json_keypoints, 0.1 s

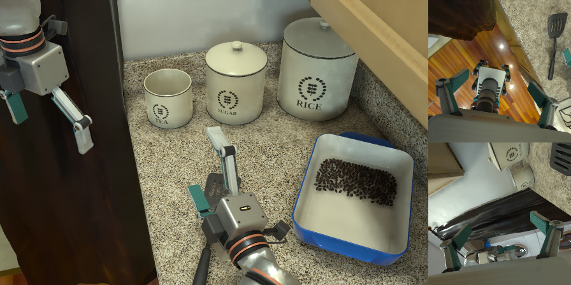R 534 -267 192, 59 80 12, -9 22 -97, 144. L 418 -31 234, 0 0 -100, 0 -100 0, 144. Camera 39 -581 766, 64 37 -67, 50 -86 0
{"right": {"points": [463.0, -362.9, 177.0, 541.3, -285.1, 271.5, 526.2, -249.1, 112.4]}, "left": {"points": [417.5, -30.6, 354.1, 417.7, -112.9, 234.3, 417.3, 51.1, 233.8]}}

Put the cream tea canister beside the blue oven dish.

{"right": {"points": [465.5, -368.0, 168.4, 544.8, -290.5, 262.3, 535.8, -259.9, 101.5]}, "left": {"points": [417.7, -30.3, 353.2, 417.8, -112.5, 233.4, 417.4, 51.5, 233.1]}}
